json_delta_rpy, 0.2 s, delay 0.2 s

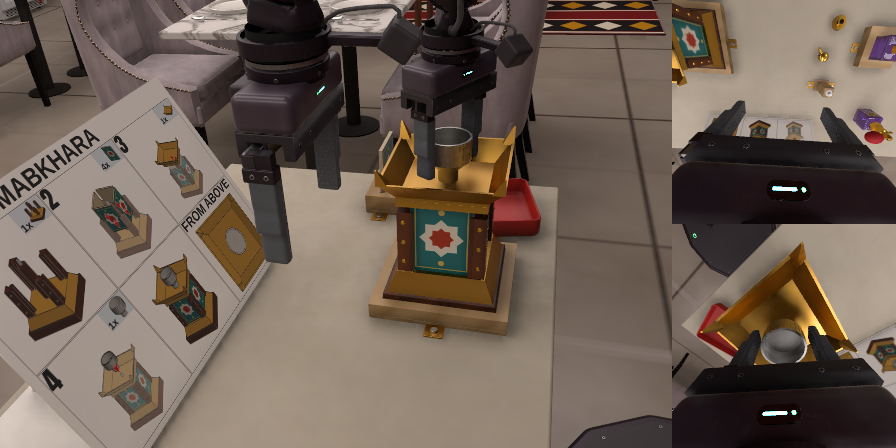R 419 76 952, 0 0 -100, 49 87 0, 68. L 495 332 1021, 0 0 -100, 0 100 0, 110. Camera 297 763 1296, 31 -79 -53, -94 -32 -8

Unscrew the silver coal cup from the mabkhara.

{"right": {"position": {"x": 0.0, "y": 0.5, "z": -0.3}, "rotation": {"roll": 0.0, "pitch": 0.1, "yaw": -13.4}}}
